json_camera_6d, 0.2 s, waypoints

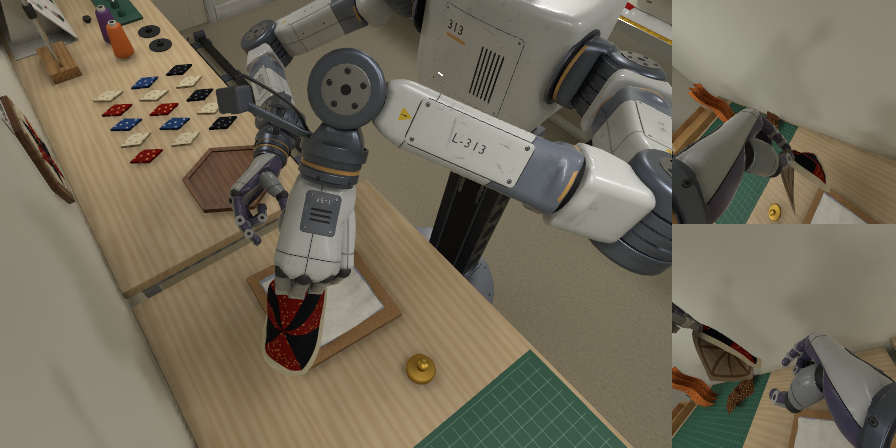R -103 11 720, 45 86 -25, -88 36 -33, 26, tips 15 19 124, 14 75 125, 7 44 75, -10 40 66, -21 39 59. L -57 64 511, -24 54 80, 6 -82 57, 0, tips 15 -39 124, 16 -54 125, 6 -44 65, -10 -42 58, -22 -42 52. Base. Camera 859, 0 -58 -81
{"right": {"position": [-0.103, 0.011, 0.720], "rotation": [0.190, -0.367, -0.911, -0.875, 0.358, -0.326], "gripper": 0.026, "thumb": [0.015, 0.019, 0.124], "index": [0.014, 0.075, 0.125], "middle": [0.007, 0.044, 0.075], "ring": [-0.010, 0.040, 0.066], "little": [-0.021, 0.039, 0.059]}, "left": {"position": [-0.057, 0.064, 0.511], "rotation": [-0.968, -0.192, -0.165, 0.065, -0.817, 0.572], "gripper": 0.000, "thumb": [0.015, -0.039, 0.124], "index": [0.016, -0.054, 0.125], "middle": [0.006, -0.044, 0.065], "ring": [-0.010, -0.042, 0.058], "little": [-0.022, -0.042, 0.052]}, "base": [0.000, 0.000, 0.000]}

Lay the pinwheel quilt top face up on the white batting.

{"right": {"position": [-0.111, 0.017, 0.716], "rotation": [0.171, -0.414, -0.894, -0.880, 0.343, -0.328], "gripper": 0.026, "thumb": [0.015, 0.019, 0.124], "index": [0.014, 0.075, 0.125], "middle": [0.007, 0.044, 0.075], "ring": [-0.010, 0.040, 0.066], "little": [-0.021, 0.039, 0.059]}, "left": {"position": [-0.059, 0.062, 0.511], "rotation": [-0.969, -0.123, -0.214, -0.022, -0.819, 0.573], "gripper": 0.001, "thumb": [0.016, -0.043, 0.123], "index": [0.017, -0.049, 0.123], "middle": [0.006, -0.044, 0.065], "ring": [-0.010, -0.042, 0.058], "little": [-0.021, -0.041, 0.052]}, "base": [0.000, 0.000, 0.000]}
